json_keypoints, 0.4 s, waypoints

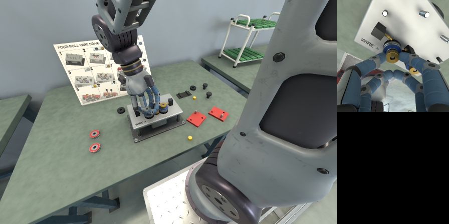R 617 96 129, -21 -17 -96, 64 -77 0, 20, tips 19 -18 147, 18 18 146, -18 7 143, -18 -7 143. Base. Head -24 48. Camera 316 158 443, 61 -27 -74, -41 -91 0
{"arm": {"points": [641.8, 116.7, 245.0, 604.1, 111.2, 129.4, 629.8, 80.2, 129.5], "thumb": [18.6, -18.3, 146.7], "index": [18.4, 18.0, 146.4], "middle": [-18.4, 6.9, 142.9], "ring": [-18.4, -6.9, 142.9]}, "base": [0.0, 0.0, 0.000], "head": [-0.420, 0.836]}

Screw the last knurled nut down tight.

{"arm": {"points": [645.6, 98.7, 242.8, 617.4, 120.5, 127.5, 610.1, 95.8, 127.5], "thumb": [18.6, -11.5, 144.7], "index": [18.4, 10.0, 144.4], "middle": [-18.4, 10.2, 144.0], "ring": [-18.4, -10.2, 144.0]}, "base": [0.0, -0.1, 0.000], "head": [-0.423, 0.836]}
